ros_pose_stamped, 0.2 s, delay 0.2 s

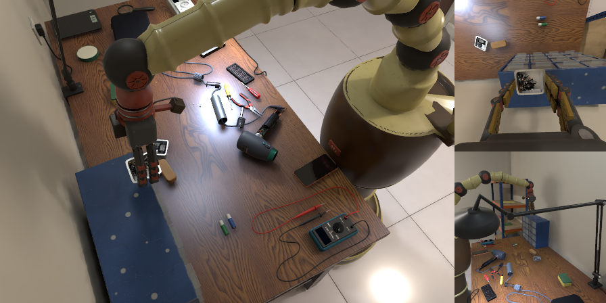R 834 -6 378, 13 0 -99, 1 100 0, 66. Camera 847 437 1020, -26 -50 -82, -90 44 1
pose: {position: {x: 0.8337, y: -0.0057, z: 0.3781}, orientation: {x: 0.005, y: 0.998, z: -0.001, w: 0.065}}
gripper: {position: 0.0662}

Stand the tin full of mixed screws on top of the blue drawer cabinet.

pose: {position: {x: 0.8997, y: -0.0093, z: 0.3569}, orientation: {x: 0.003, y: 0.997, z: -0.001, w: 0.075}}
gripper: {position: 0.0567}
